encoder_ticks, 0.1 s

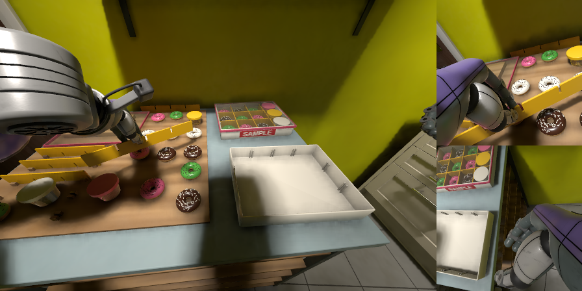R joints 140 85 -73 75 -62 110 -149, 411 -440 181, -41 68 -61, 81 -3 -59, 39, tips 15 20 124, 21 74 125, 4 74 125, -12 75 122. L joints 133 54 -79 137 55 -104 107, 508 167 109, 25 -9 -96, -86 -48 -18, 0, tips 16 -43 122, 21 -56 124, 5 -56 124, -12 -55 121. Torso joints 232. Base. Camera 221 -6 322, 76 -5 -65, -7 -100 0
3640,3010,1217,2898,1345,3305,355,39,15,20,124,21,74,125,4,74,125,-12,75,122,3567,2658,1154,3604,2670,862,3262,0,16,-43,122,21,-56,124,5,-56,124,-12,-55,121,232,0,0,2048

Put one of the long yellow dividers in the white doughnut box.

3640,3010,1217,2898,1346,3305,355,39,15,20,125,21,74,125,4,74,125,-12,75,122,3573,2588,1149,3612,2679,854,3293,0,16,-56,117,20,-45,120,5,-52,122,-12,-53,121,233,0,0,2048
